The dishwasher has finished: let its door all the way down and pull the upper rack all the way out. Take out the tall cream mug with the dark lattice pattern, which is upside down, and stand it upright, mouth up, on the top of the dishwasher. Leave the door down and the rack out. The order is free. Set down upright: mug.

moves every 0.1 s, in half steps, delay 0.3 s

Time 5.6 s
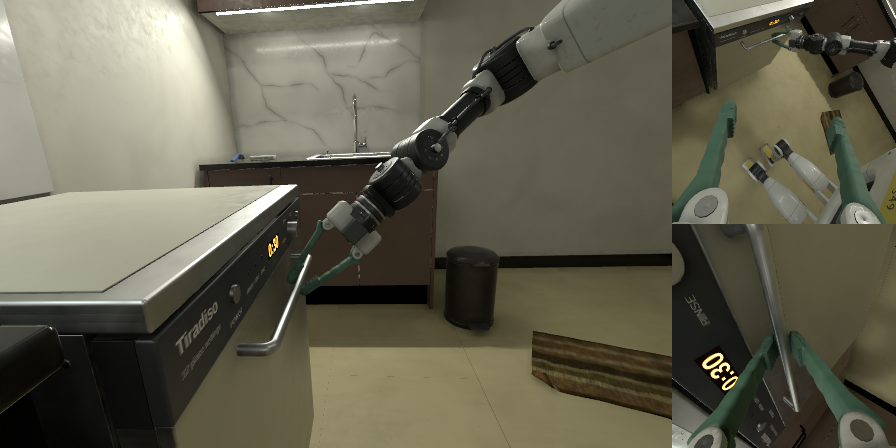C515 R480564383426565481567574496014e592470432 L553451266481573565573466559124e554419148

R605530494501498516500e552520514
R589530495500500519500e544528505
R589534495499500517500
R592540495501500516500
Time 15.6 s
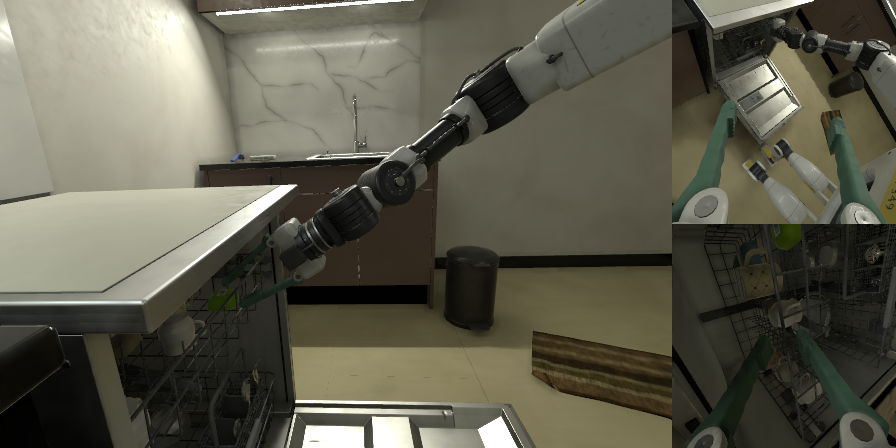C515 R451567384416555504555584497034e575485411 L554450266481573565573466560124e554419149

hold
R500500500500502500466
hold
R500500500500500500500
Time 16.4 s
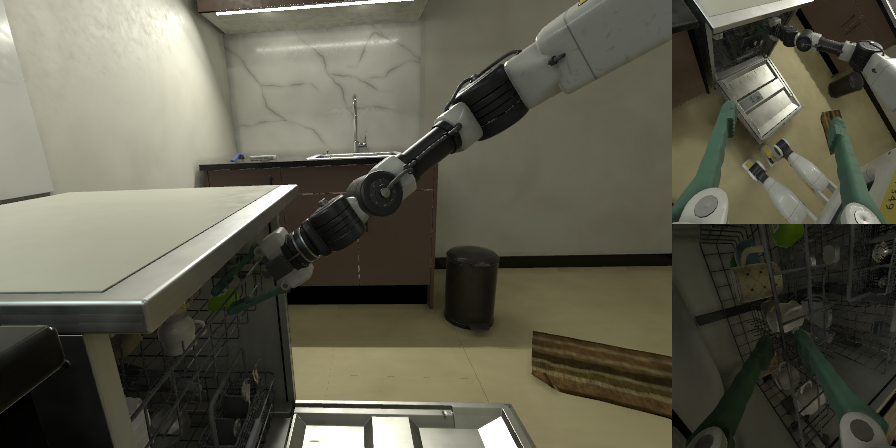C515 R446570384416555504555584497023e572487406 L554450266481573565573466559124e554419149

R500498500
hold
hold
R512498500
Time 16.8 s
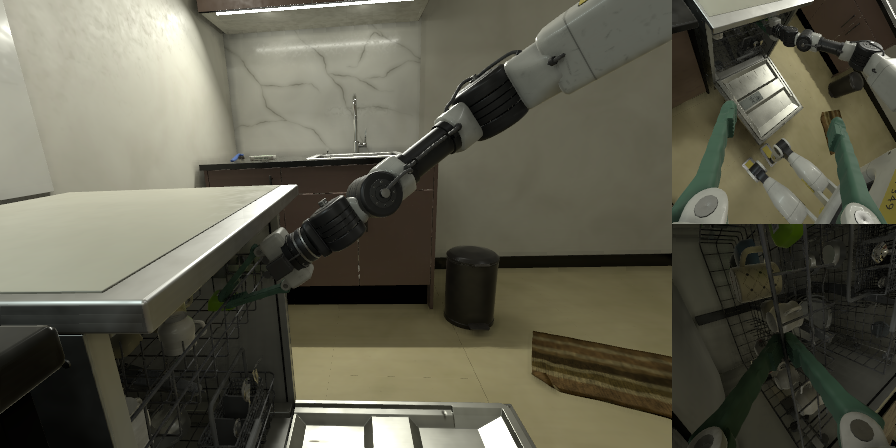C515 R446570384416555504555584497000e572487406 L554451266481573565573466559124e554419149

R526498500
R547498498
R567500497e535490544
R586500497501500497500
R597500495500500496500
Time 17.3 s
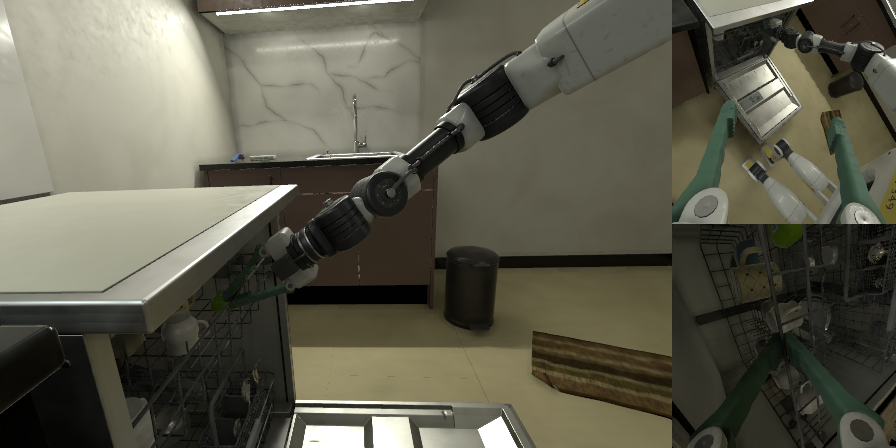C515 R449570384416555504554584497000e574487408 L554451266481573566573466559124e554419149

R604500495500498493500
R607502495498498489500e552478552
R608502494498500489500e549476547
R608502494500500488500e550478541
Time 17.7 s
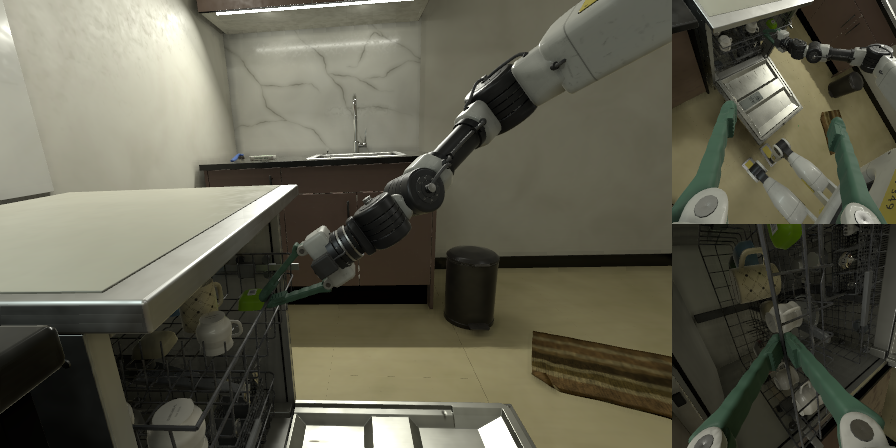C515 R468570383417556505556583497000e583485418 L554451266481573566573466559124e554419148

R608502494500498488500e551478538
R605502494500498488500e549478535
R607502495500500488500e548480531
R608502494498500489500e549480528
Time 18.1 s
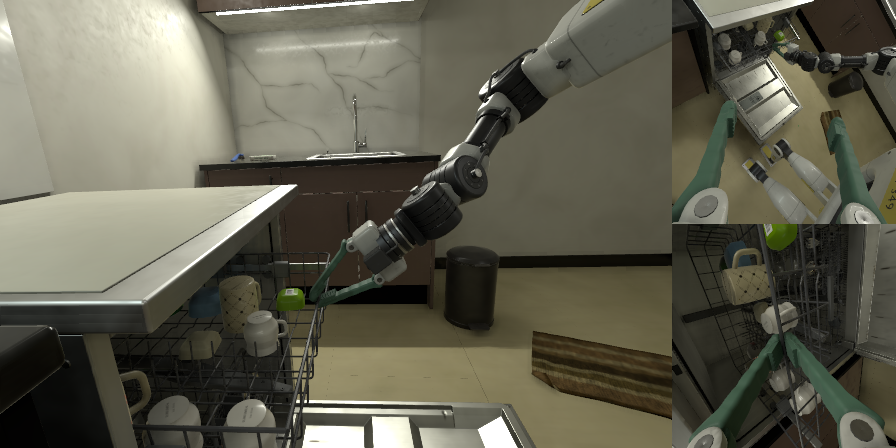C515 R491571381422563504563578496000e594481428 L554450266481573566573466559124e554419148

R608502494498500489500e548482526
R608502494500500488500e547482525
R608502494500500488500e545482521
R605502494501498490500e542484518
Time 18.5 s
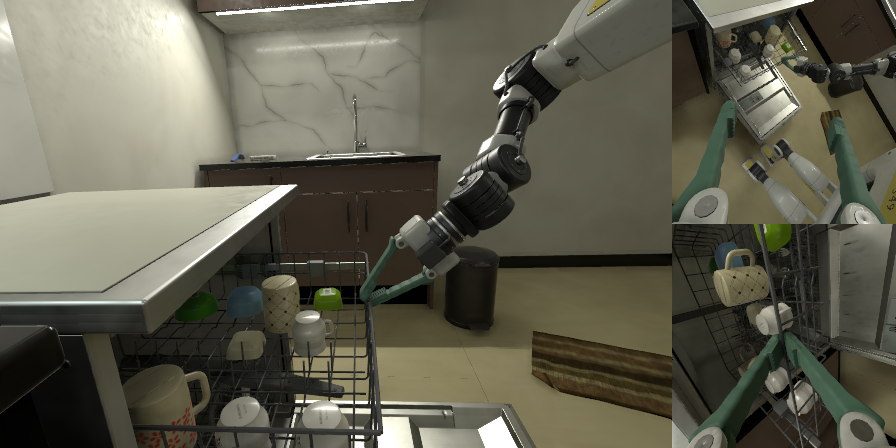C515 R514571380427568504568573496000e605476435 L554451266481573566573466559124e554419148

R603502493499498491500
R597502495499500491500
R581502496500500493500
R563502498500500496500
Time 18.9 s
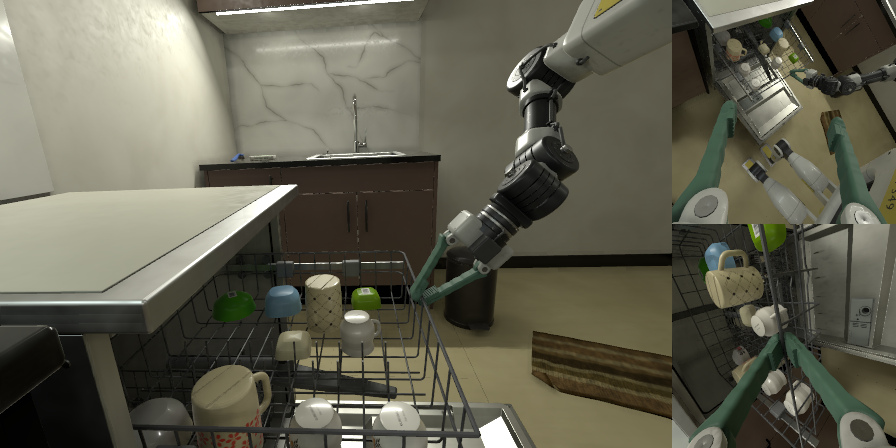C515 R537571379433574504574568496000e615473440 L554451266481573566573466559124e554419148

R544502498
R532502498
hold
R508502497
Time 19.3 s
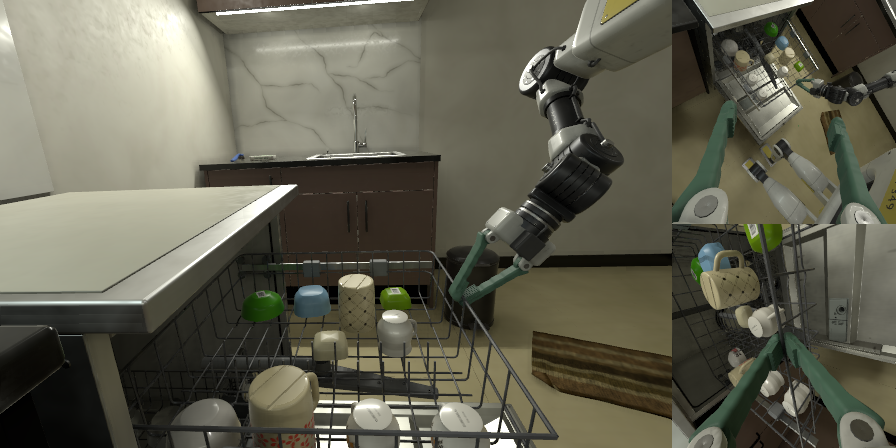C515 R552571378436576503576564495000e622472441 L554451266481573566573466559124e554419148

hold
hold
R506502498501498497526
hold
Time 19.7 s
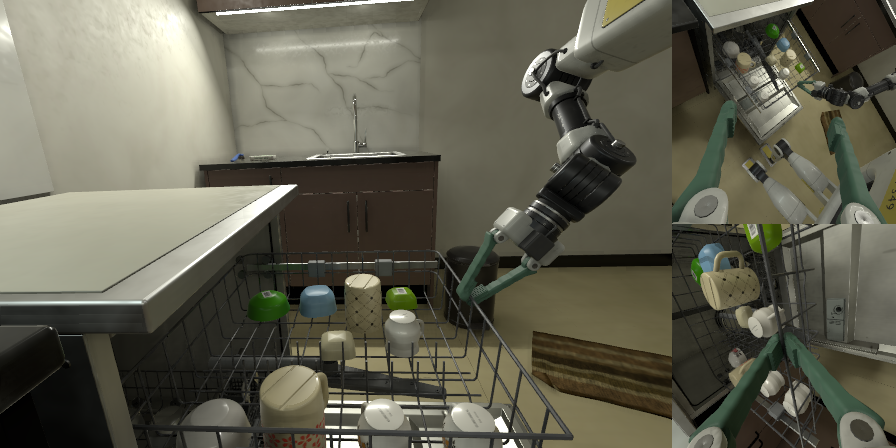C515 R555571378435576503576565495000e624473441 L554451266481573566573466559124e554419149

hold
hold
hold
hold
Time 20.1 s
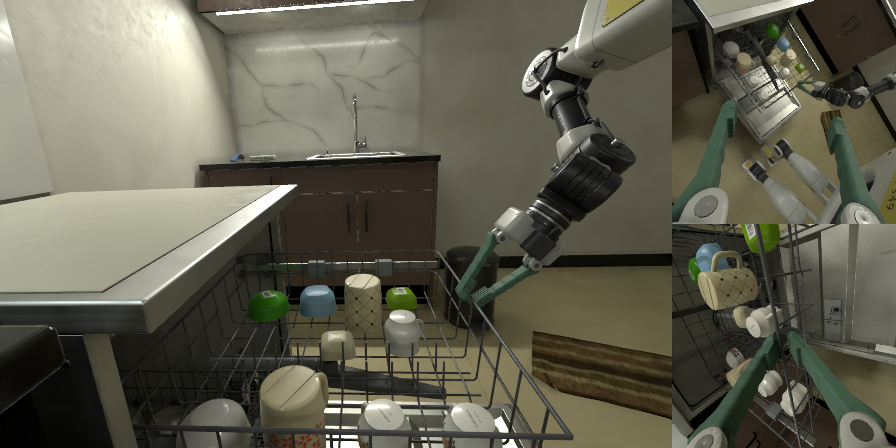C515 R556571378436577503577564496017e624473442 L554450266481573565573466559124e554419149

R502496499
R509484499501498502500
R519470500501496502500
R533448500504494502500
